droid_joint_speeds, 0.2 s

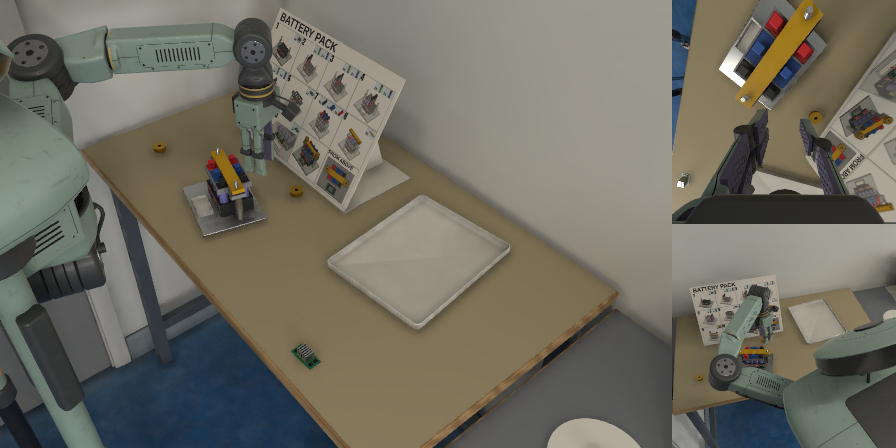R joints -59 109 83 106 69 91 31, 691 26 133, -1 -1 -100, 98 19 -1, 41. Torso joints 620. Base. Camera -98 -732 925, 60 44 -67, 59 -81 0

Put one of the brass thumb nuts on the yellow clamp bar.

[0.42, -0.13, 0.29, -0.46, 0.20, -0.10, -1.70, 0.66, 0.003, 0.000, 0.000, 0.00]
